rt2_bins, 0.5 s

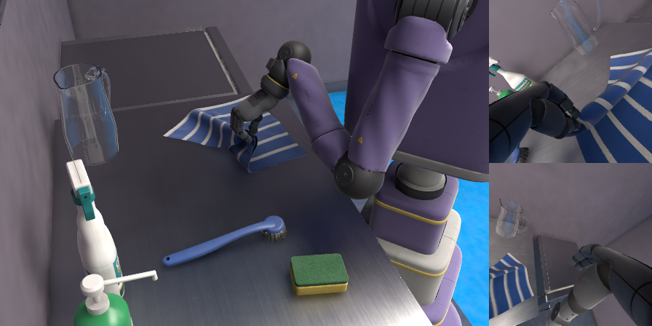R 410 61 421, 0 0 -100, 100 0 0, 83, tips 17 -11 104, 26 92 107, 7 92 107. L 357 291 79, 0 -1 -100, -57 -82 0, 0, tips 17 -33 106, 26 -44 107, 7 -44 107. Camera -97 1112 743, 38 -68 -62, -87 -49 0

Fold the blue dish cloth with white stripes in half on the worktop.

0 128 128 128 128 128 128 0 128 128 128 128 128 128 128 128 128 98 94 90 128 128 130 255 128 128 128 128 128 128 128 128 128
